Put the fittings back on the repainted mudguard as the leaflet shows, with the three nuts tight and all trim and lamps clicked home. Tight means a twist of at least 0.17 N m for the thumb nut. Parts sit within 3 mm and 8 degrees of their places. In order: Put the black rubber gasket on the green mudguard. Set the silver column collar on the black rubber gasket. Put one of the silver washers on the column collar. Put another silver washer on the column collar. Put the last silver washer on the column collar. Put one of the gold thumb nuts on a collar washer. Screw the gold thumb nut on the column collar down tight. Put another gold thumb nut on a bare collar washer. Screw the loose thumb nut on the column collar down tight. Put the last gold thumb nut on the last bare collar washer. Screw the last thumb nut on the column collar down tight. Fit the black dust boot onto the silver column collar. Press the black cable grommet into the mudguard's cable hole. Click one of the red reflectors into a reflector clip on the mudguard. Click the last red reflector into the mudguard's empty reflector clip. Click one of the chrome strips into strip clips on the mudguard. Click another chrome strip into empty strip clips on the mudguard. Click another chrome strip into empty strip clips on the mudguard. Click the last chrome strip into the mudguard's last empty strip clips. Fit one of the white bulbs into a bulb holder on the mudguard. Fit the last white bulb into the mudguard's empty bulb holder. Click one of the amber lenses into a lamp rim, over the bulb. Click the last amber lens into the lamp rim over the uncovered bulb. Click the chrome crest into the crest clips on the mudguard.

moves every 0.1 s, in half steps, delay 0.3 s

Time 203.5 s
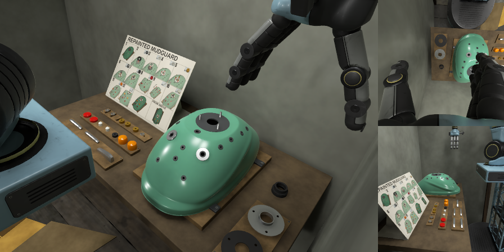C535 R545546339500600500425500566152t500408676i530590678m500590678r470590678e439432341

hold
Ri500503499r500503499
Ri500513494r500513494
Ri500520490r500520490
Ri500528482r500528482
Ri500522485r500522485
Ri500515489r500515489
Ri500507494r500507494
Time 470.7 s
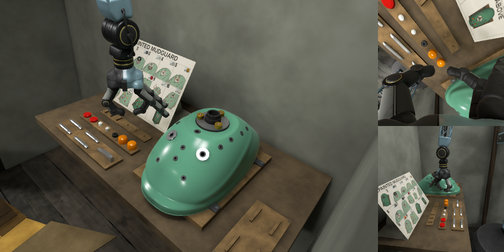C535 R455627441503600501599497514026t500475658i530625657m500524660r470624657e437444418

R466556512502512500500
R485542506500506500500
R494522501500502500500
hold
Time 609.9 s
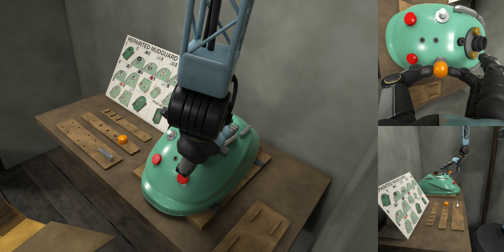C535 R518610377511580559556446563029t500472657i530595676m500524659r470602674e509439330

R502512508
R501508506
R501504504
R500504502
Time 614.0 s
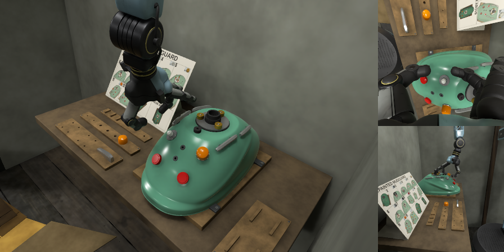C535 R480607409507594532574474562044t500465658i530623659m500532660r470625657e483426375

R439558557483510506500e424548599
R443564556482512504500e416556599
R443570558482512504500e409564597
R445574556484510504500e409568588
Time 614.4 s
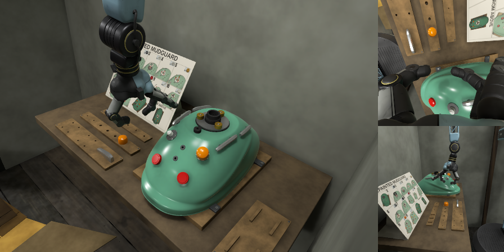C535 R466618423504598520580486558044t500465658i530623659m500532660r470625657e471434395

R453572548484510504500
R467564534486508501500
R482550519490506500500
R494534508
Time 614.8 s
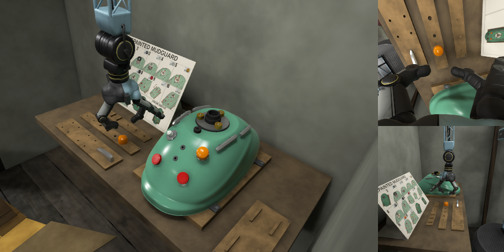C535 R453634435501600507585496552044t500465658i530623659m500532660r470625657e453448415

R500516500
R502504498500500500500
hold
hold
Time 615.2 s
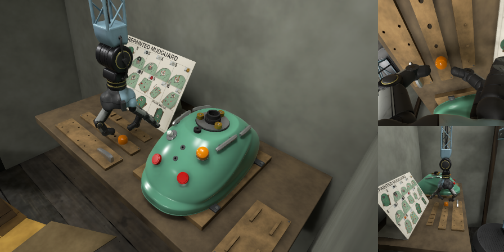C535 R450644439500600500587500549044t500465658i530623659m500532660r470625657e442460424

R503526497
R507548496
R506546499
R500526500
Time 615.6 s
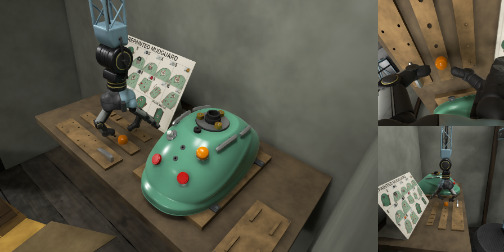C535 R450645438500600500587500549044t500465658i530623659m500532660r470625657e442460425

R498510500
hold
hold
Rt500504500i500502498m500498500
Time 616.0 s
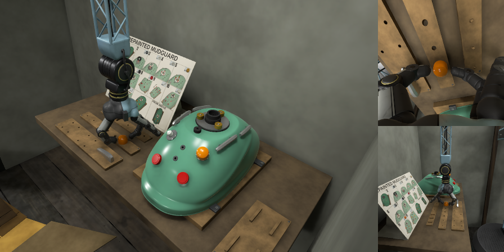C535 R451653438500600500587500549044t500465658i530623659m500532660r470625657e444469426

Rt500507500m500495500
Rm500495500
Rt500505500m500495500
Rt500503500m500495500
